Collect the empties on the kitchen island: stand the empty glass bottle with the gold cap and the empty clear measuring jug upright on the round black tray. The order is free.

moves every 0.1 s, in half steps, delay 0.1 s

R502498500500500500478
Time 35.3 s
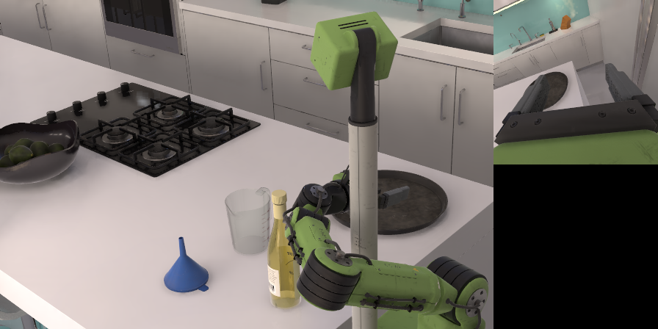C527 R557703625575517563562513423094e515693524

R480504497502498506500
R446510494505496516500
R415514487509494526500
R399514476511494532500
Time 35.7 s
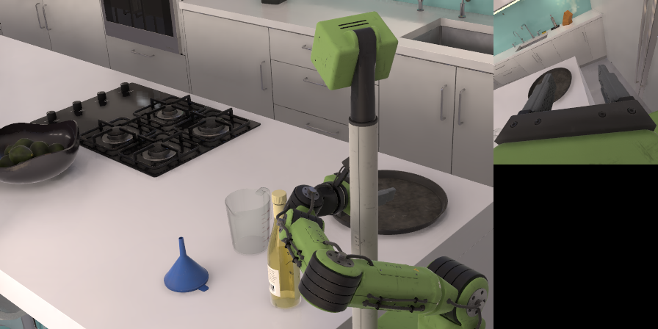C527 R546705624572523566562522425072e516693522

R397512462511494536500
R400508448511492538500
R407502433511492538500
R419496419511494538500
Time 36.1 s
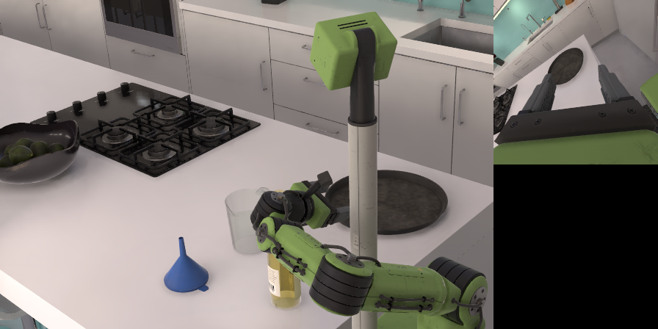C527 R527707615562533571559541430072e520691517

R435492408513496538500
R448488400513496538500
R466486393513496538500
R484486389511498536500
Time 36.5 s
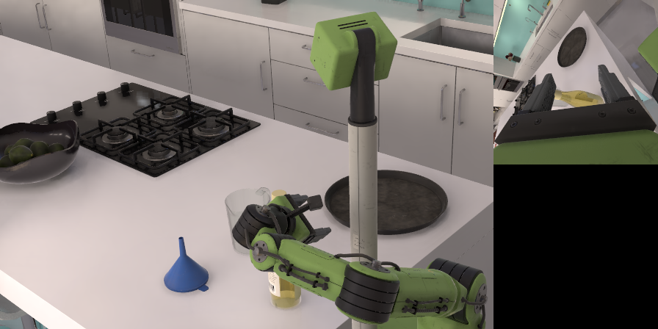C527 R512706592548541578546564438072e533689505

R500488388511500536500
R514488387511502538500
R530488391509504540500
R544488394509504540500
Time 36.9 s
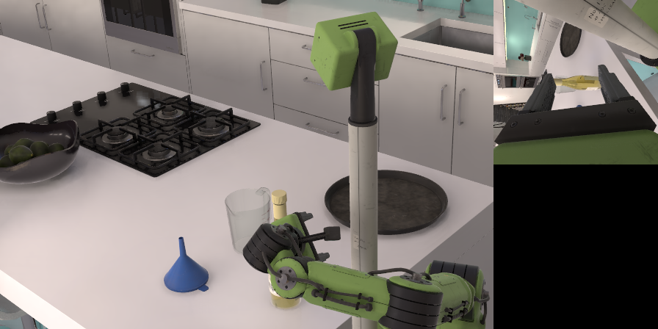C527 R514703569536546581526579444072e549689495

R559488406508506542500
R569486419506508546500
R576484441504510548500
R579482465502514548500e582504489
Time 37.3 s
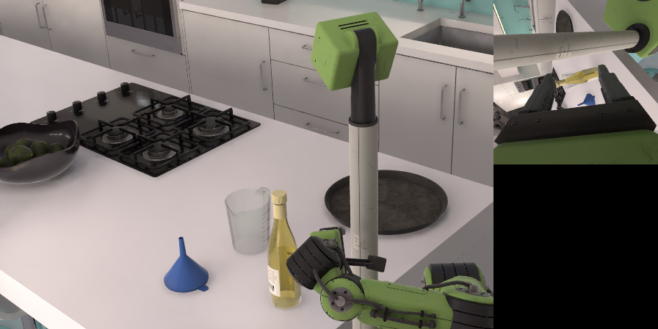C527 R527701551523552582497585447072e570691488

R582478491500518546500e570500497
R583476513500520544500e562494504
R583474537498524542500e556484512
R584476555495528540500e547476518
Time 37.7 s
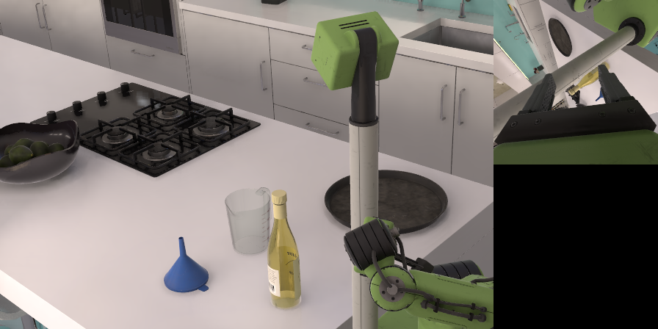C527 R543696553515559579463578449072e585689490

R585478569493532538500e539468527
R587484579493534534500
R583490585491538530500
R579498587489540528500
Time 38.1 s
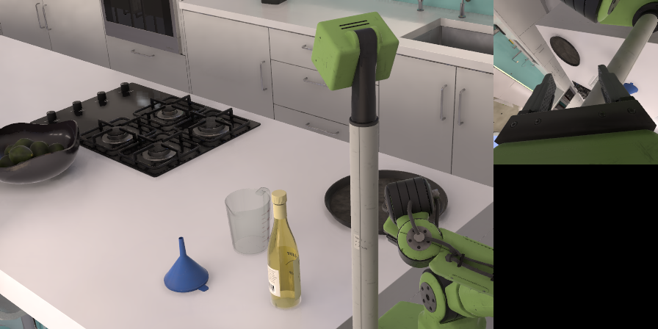C527 R560693568516568571434561457072e593680497

R573506589485540527500
R565514590485538525500
R553520588485540525500
R541526585483540523500e507438580
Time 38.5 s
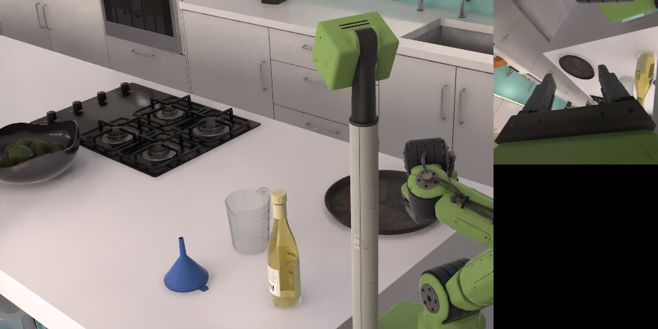C527 R572695584520578560416545470072e595671506

R529530581483540523500e501440586
R519534579485540523500
R507538576485540523500
R497538572487540525500
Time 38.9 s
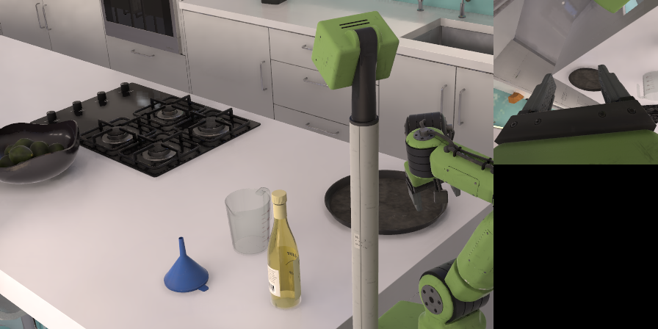C527 R577703603520589541403524495072e595656528

R486538567489540524500
R478538563489542524500
R468538557491542524500
R458534554493540526500
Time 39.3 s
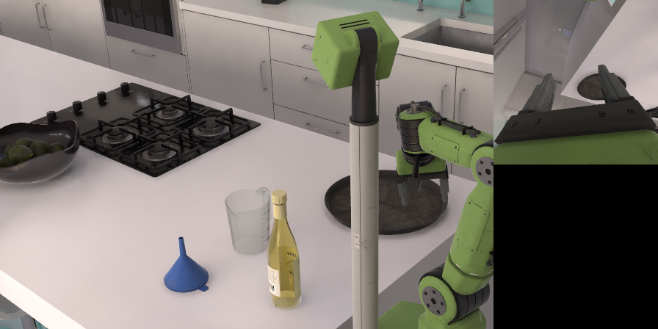C527 R572711616514595527403508523072e589650544

R452528546493538528500
R445522538493538530500
R441516532493540530500
R439510528491538530500
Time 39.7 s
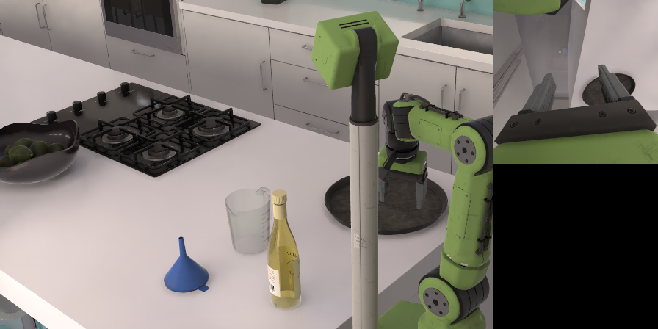C527 R561716625501598519413492549072e584648555

R439504524491538532500
R439498520491538532500
R438492514491538532500
R442486510491536532500
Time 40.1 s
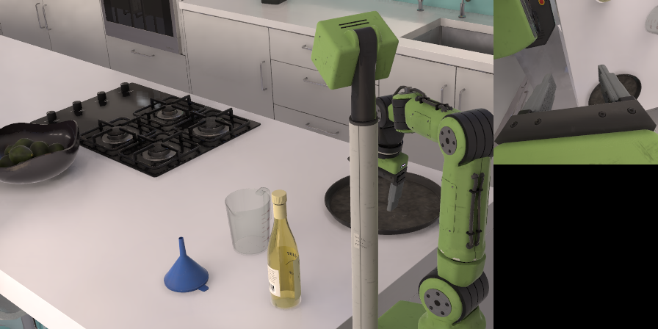C527 R547717630485598514433479572072e580648562

R446480508491536534500
R450476506491534534500
R452474504489534536500
R454472502487534536500
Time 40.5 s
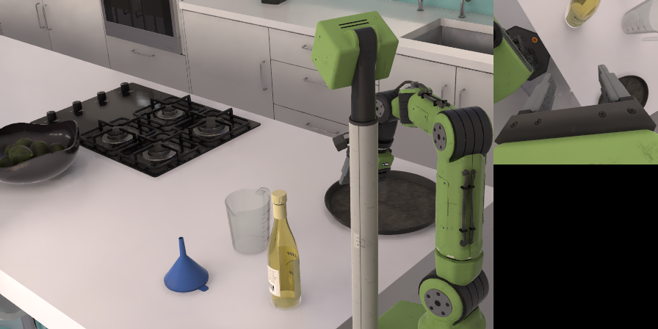C527 R536712632465593514460472587072e579648565

R454472498485532537500
R452474496483528537500
R452476496479526539500
R450480496477526539500
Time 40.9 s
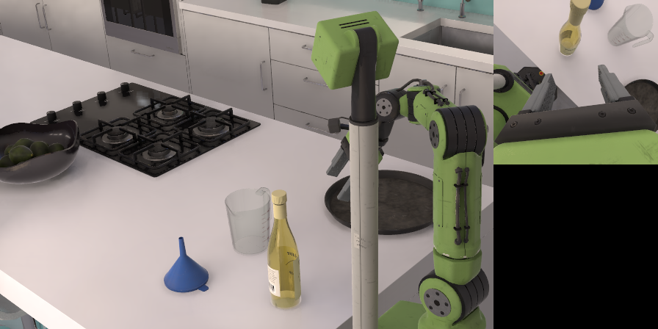C527 R526707632445583512486476596072e577649568

R448486498475524537500
R446492500475522537500
R450496504477520533500
R458502504481518527500
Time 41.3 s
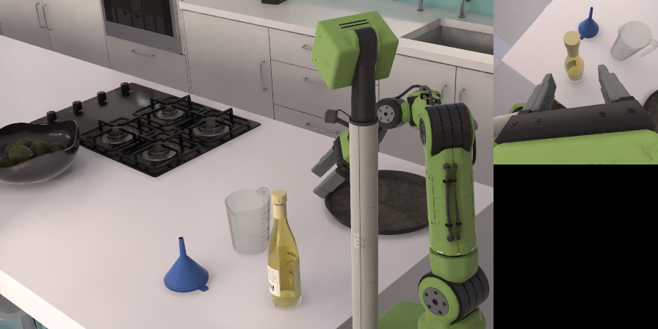C527 R515705632428569510507493600072e573649573

R474504503487512519500e479506519
R488500498
hold
R502496498500500500500
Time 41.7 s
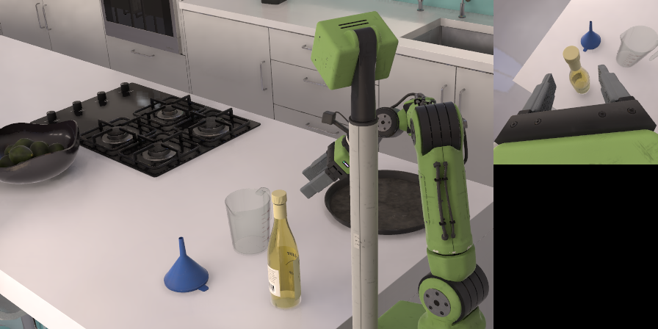C527 R511706633423563509512500599072e571650576

hold
hold
R492510496
R480524497
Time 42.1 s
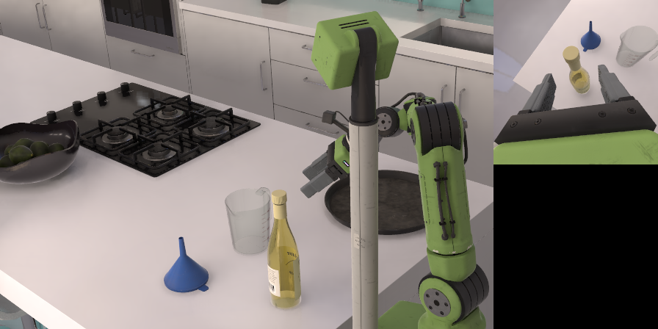C527 R511706633423563509512500599072e571650576

R462542495
R448558496
R442562496
R444554500
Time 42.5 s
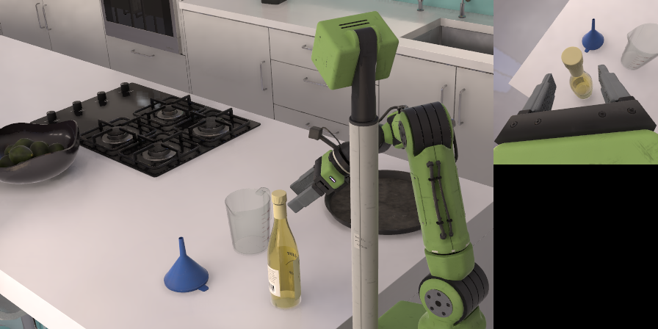C527 R502717632423563509512500599072e566651578

R454542502
R464530501502500500460
R478516501502500500460
R490506498500500500460
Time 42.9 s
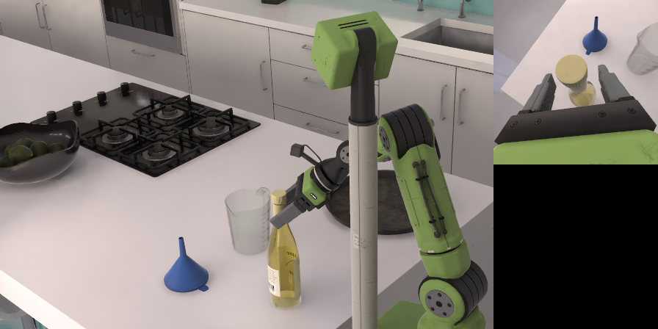C527 R492726633423564509512500599072e557655583

R498500498
hold
R500498498500500500460
R502498498500500500460
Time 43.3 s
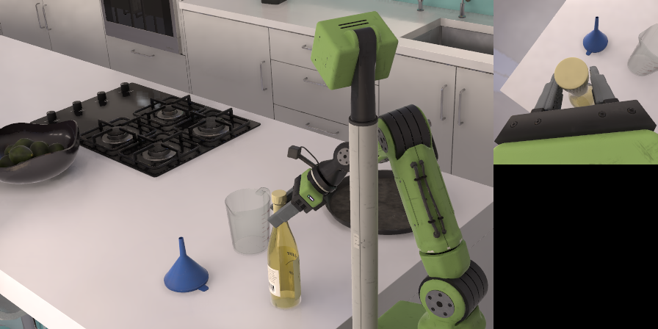C527 R492726633423564509512500599034e557655583

R502498498500500500466
hold
hold
hold
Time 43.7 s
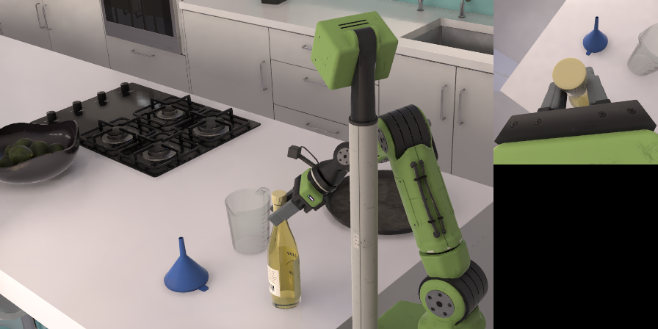C527 R492726633423564509512500599033e557655584

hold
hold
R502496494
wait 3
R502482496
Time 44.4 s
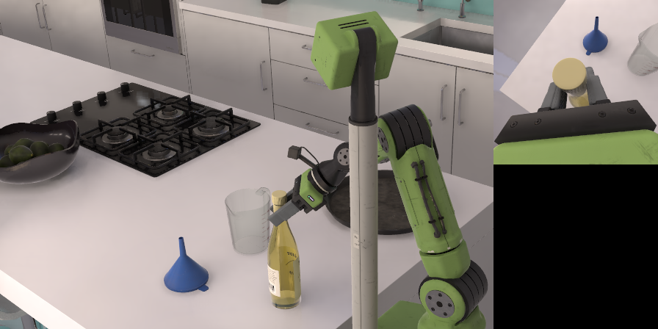C527 R492726633424564509512500599033e557655583

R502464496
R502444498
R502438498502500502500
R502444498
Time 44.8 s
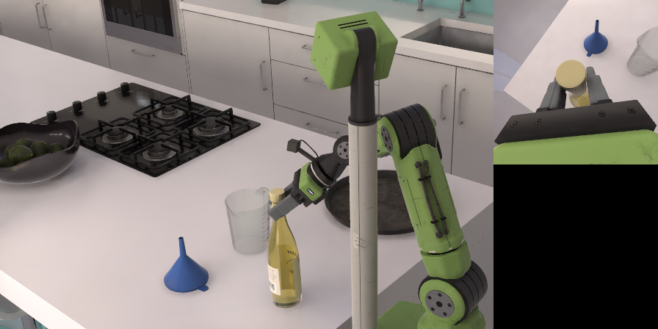C527 R492718633424564509512500599038e561653580

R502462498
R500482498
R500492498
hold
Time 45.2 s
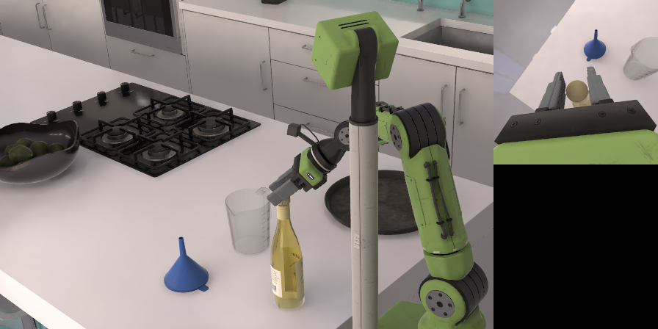C527 R492712633423563509512500599038e562652579

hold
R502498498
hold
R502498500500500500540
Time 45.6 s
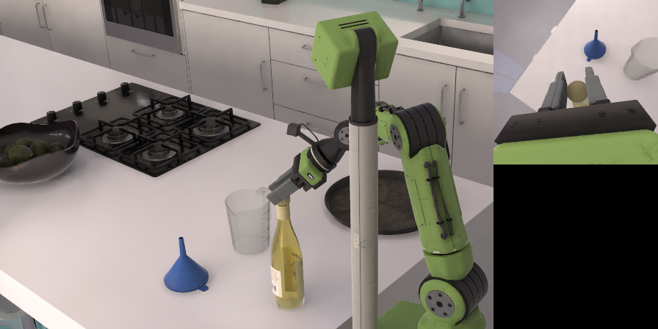C527 R492712633423563509512500599032e563652579

hold
hold
hold
hold
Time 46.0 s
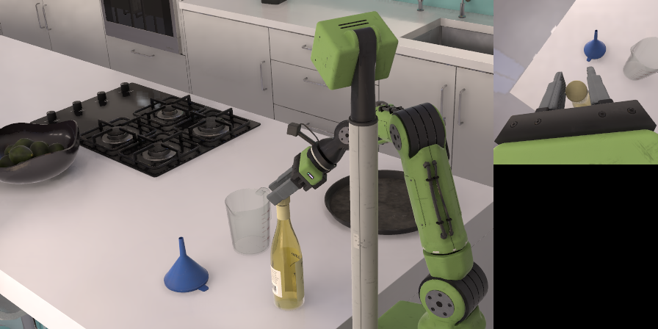C527 R492712633423563509512500599052e562652579

R500498496
R500500496
R504512496500502500500
R508528496500504500500
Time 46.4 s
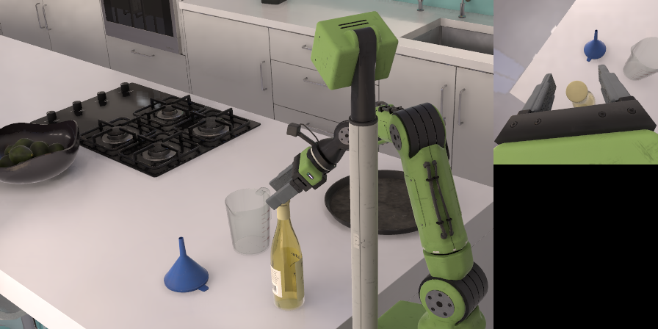C527 R492712633423563509512500599072e562652579

R508542494500506500500
R508550494500506498500e482504503
R506546494
R504534496500502500460
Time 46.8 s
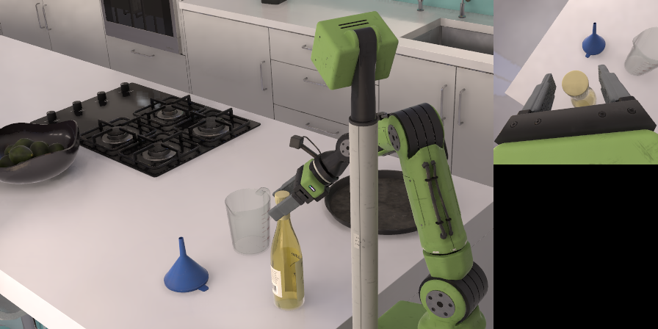C527 R494722632424564512516500599072e560653579

R502520498500500500460
R502508498500500500460
R502502498502500500460
R502498498500500500460
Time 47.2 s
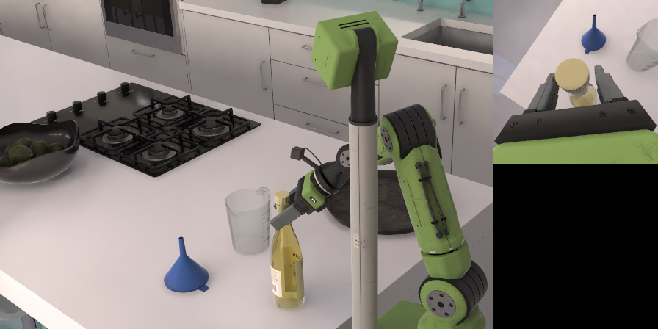C527 R494726632424564512516500599047e559653581

R500498498500500500460
hold
hold
hold
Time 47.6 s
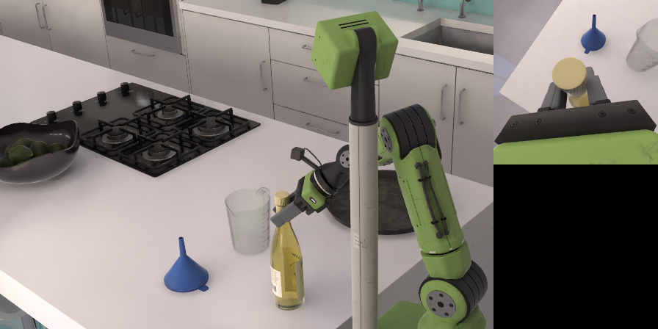C527 R494726632424564512516500599033e558653581

R502482496
R502466496
R502446498
R502436498
R502442498
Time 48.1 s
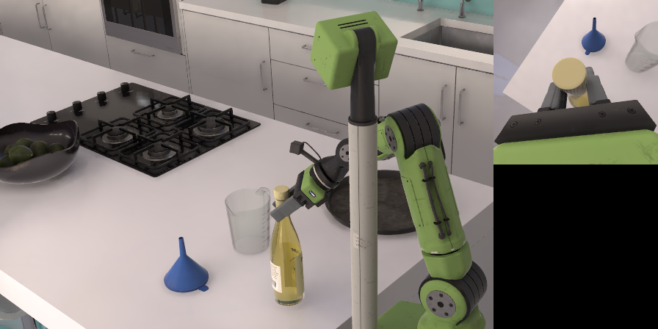C527 R494719632424564512516500599033e562652577

R502458498
R502476498
hold
hold
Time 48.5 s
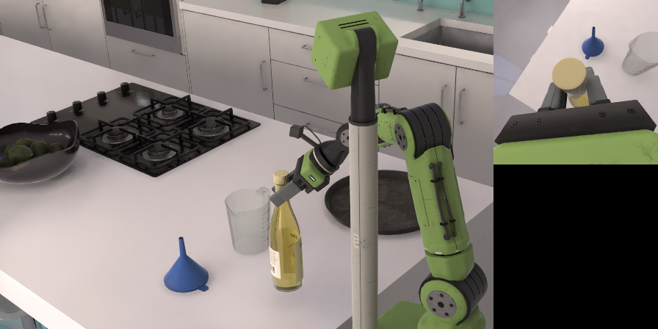C527 R494712632424564512516500599033e564651576

hold
R521496517500508500500
R542496540500516500500
R564494566500526500500
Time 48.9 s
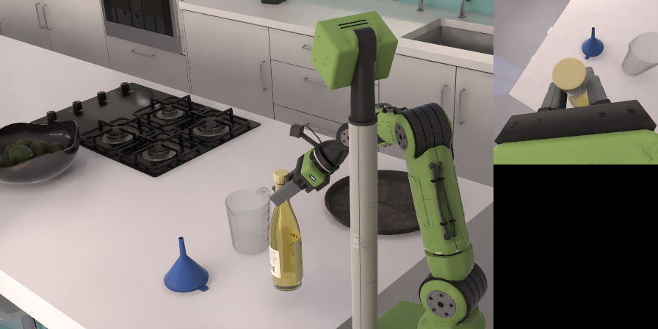C527 R496712635425564515520500598033e565651576

R577494579500532500500
R585494587502536500500
R585494587502536500500e497506520
R583494585502536500500
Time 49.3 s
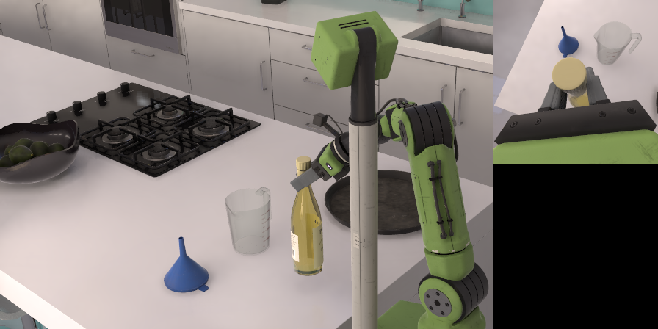C527 R510712649429564530539500592033e567651578

R583496583500534500500
R585494585500536500500
R587494585502536500500
R585494583502536500500e493516540
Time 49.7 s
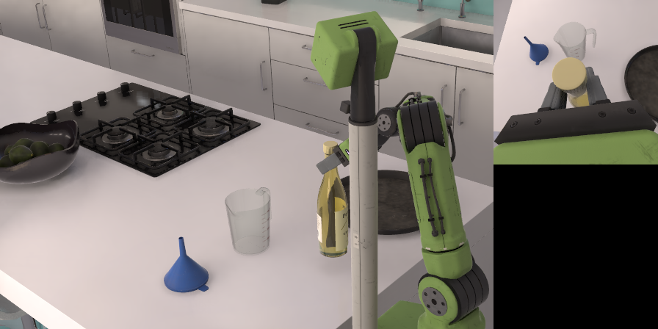C527 R529712671441564549564501577033e566654587

R585494581502536500500
R581494577502534500500
R577494573502532500500e527512535
R577494571500530500500e553508528
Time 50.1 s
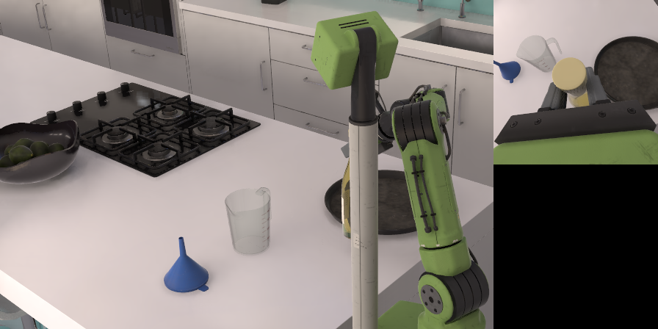C527 R547712688454564562581500559033e568657595

R579492571502532500500e565508526
R581490573502534500500e561514528
R581490575502534500500e555522536
R583490577502534500500e548530546
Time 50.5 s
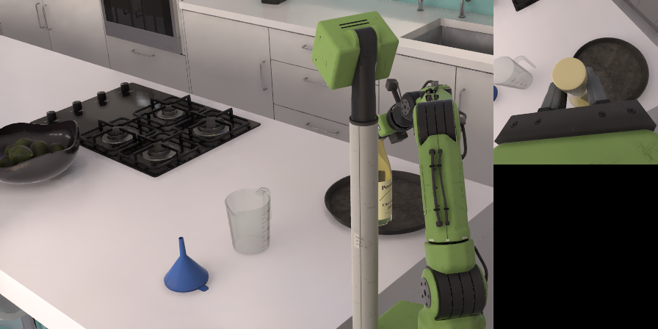C527 R563712705470564571592500539033e580661602

R585490579502536500500e536538553
R585496577502536502500e526546559
R581504573502534502500e518556563
R566524558502528500500e512554556
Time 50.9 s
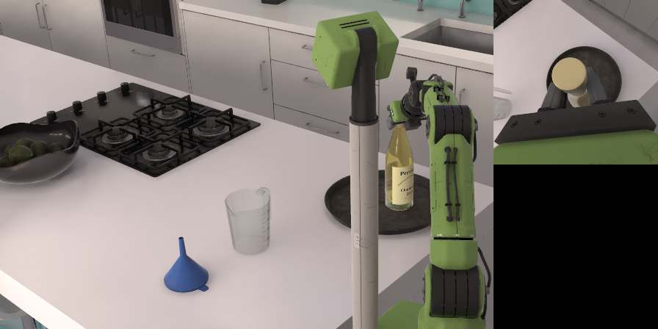C527 R579712720487564575598500517033e585667611

R539548537502518500500e511544540
R517556515502508500500e513528526
R504546500e515516513
R500526494e510510508
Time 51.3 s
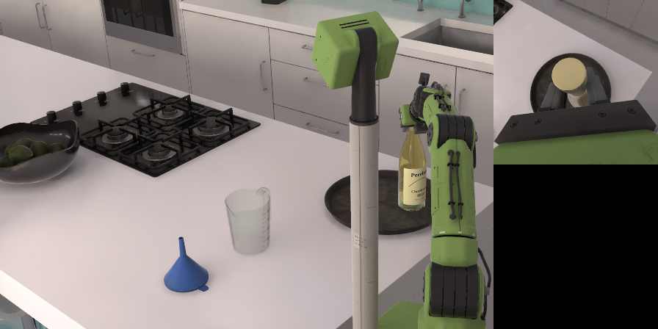C527 R590723730498564577600500503033e589677620

R498508494500500500500e504506504
R498498494
hold
hold
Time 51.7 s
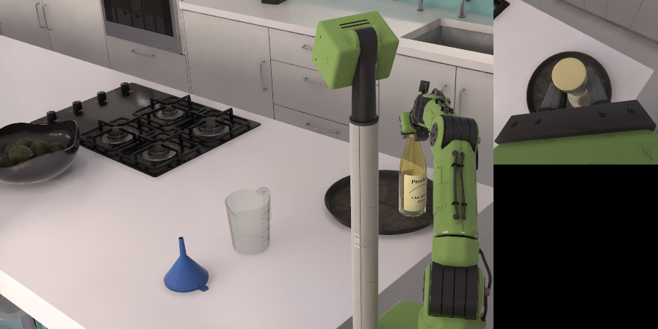C527 R590725730498563577600500503033e590677620

R500500496500500500539
R500498496
hold
hold
hold
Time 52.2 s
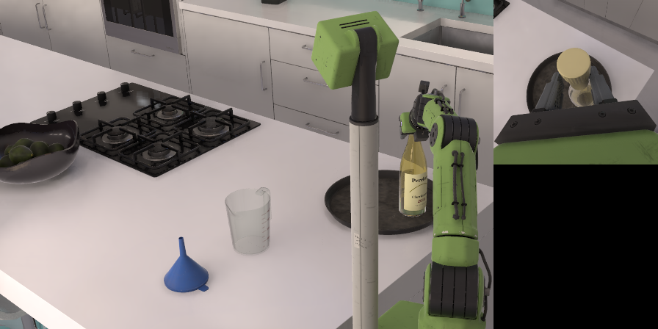C527 R589725730498563577600500503059e590677620

hold
hold
hold
hold
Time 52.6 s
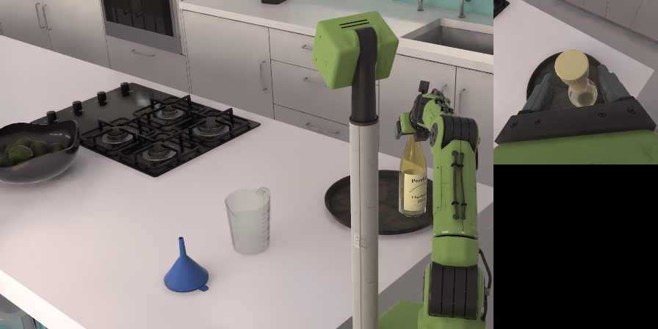C527 R589725730498563577600500503072e590677620

R498496496
hold
hold
R500496496
hold
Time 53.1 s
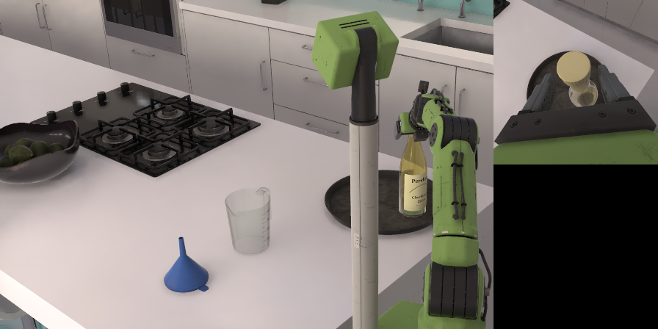C527 R589725730498563577600500503072e590677620

hold
R501478476e511484484
R500460452e517462461
R493444426500496500500e512442438
R479442417500488500500
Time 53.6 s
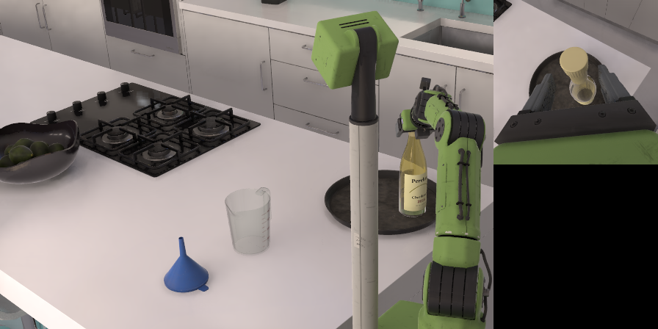C527 R589720724498563577600500503072e592673616

R453462430500476500500
R430492451500466500474
R417516469502460500500
R415522477502460500500
